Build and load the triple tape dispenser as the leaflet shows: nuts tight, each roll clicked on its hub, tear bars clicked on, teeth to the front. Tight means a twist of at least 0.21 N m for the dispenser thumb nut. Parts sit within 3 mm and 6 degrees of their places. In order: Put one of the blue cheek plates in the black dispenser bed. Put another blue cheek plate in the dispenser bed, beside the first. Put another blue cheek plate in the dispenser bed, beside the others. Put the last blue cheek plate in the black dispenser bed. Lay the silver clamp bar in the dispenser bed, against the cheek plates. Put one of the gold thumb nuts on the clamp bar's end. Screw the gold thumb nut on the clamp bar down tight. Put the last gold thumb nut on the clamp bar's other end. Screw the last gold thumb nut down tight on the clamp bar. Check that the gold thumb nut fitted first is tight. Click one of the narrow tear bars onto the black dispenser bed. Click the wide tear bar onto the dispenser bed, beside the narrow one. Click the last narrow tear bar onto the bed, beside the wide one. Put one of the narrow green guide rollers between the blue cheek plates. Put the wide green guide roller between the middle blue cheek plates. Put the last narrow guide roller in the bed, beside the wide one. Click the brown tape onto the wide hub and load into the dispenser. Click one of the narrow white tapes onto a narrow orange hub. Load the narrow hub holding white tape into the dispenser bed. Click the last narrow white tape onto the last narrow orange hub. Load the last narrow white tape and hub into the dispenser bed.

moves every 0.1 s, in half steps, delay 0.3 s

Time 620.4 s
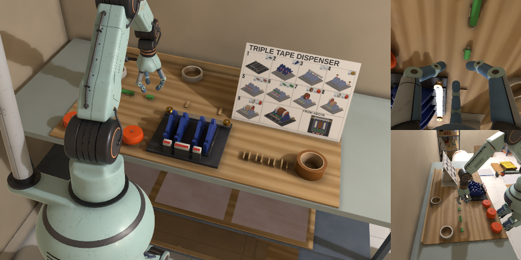C543 R462732560500600499563501578046t500469647i527515647m473516646e453611495

R498524531502466501500
R498518525503474499500
R499510515503482499500
R500504506
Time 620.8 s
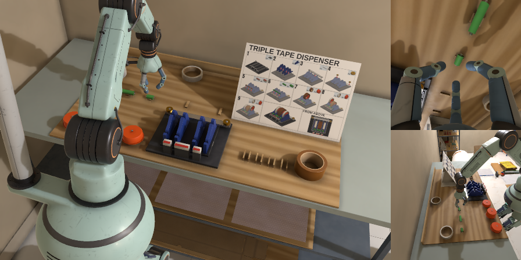C543 R461737567499600499539501592046t500469647i527515647m473516646e453617501

R499502502500498500500
hold
hold
hold
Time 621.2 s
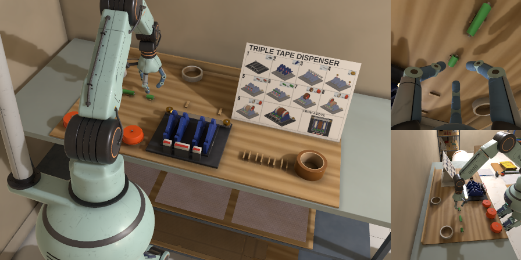C543 R461740570500600500528500596046t500469647i527515647m473516646e453621503

Rt500497501i502501501m498501501
Rt500485504i513507504m487507504
Rt500467504i529517504m471516504
Rt500459500i536521500m462521500
Rt500465497i533519496m467519496
hold
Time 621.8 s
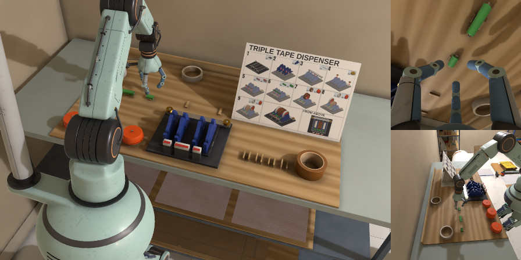C543 R461740570500600500528500596061t500461649i533519649m467519649e453621503

Rt500489497
hold
hold
Rt500500499
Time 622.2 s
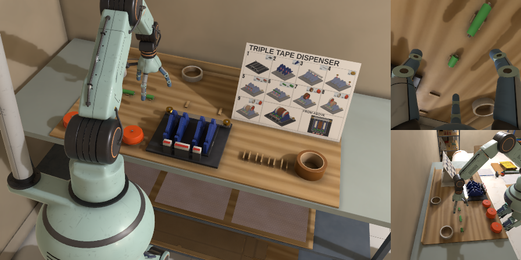C543 R461740570500600500528500596142t500421648i569540647m431540647e453621503

R500502500t500513500i490494500m511494500
R502504501
R502508501t500512500i491495499m510494500
R500512500t500507500i491495499m509495500
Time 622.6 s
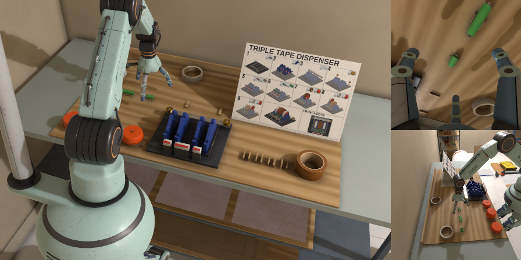C543 R461740570500600500528500596142t500418646i571541647m430541646e453621503

R498514499t500506500i491495500m510494500
R498516499t500505500i490494500m510494500
R500516500t500505500i489494500m510494500
R500516500t500507500i490494500m510494500
